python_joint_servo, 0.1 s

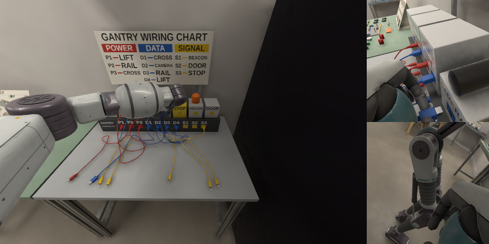R joints 77 138 -121 134 121 -48 -131, -24 -471 12, -4 0 -100, 2 100 0, 12, tips 24 36 133, 26 81 136, 8 54 93. L joints 108 26 -94 85 51 -103 153, 868 139 142, 39 -4 -92, -2 -100 3, 4, tips 26 -40 133, 28 -72 136, 9 -56 78. Torso joints 479. Base. Head 0 37. Camera 203 0 606, 80 0 -60, 0 -100 0
right.servo_j([1.347, 2.401, -2.112, 2.331, 2.117, -0.840, -2.281])
right.gripper.move(0.012)
right.move_thumb(0.024, 0.036, 0.133)
right.move_index(0.026, 0.081, 0.136)
right.move_middle(0.008, 0.054, 0.093)
left.servo_j([1.892, 0.455, -1.645, 1.480, 0.882, -1.806, 2.679])
left.gripper.move(0.004)
left.move_thumb(0.026, -0.040, 0.133)
left.move_index(0.028, -0.072, 0.136)
left.move_middle(0.009, -0.056, 0.078)
torso.move(0.479)
base.move(0.000, 0.000, 0.000)
head.move(0.000, 0.647)

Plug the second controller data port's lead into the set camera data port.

right.gripper.move(0.011)
right.move_thumb(0.024, 0.035, 0.133)
right.move_index(0.026, 0.080, 0.135)
right.move_middle(0.008, 0.055, 0.093)
left.servo_j([1.891, 0.444, -1.649, 1.468, 0.876, -1.804, 2.670])
left.gripper.move(0.000)
left.move_thumb(0.027, -0.048, 0.130)
left.move_index(0.029, -0.062, 0.130)
left.move_middle(0.009, -0.056, 0.077)
head.move(-0.003, 0.647)
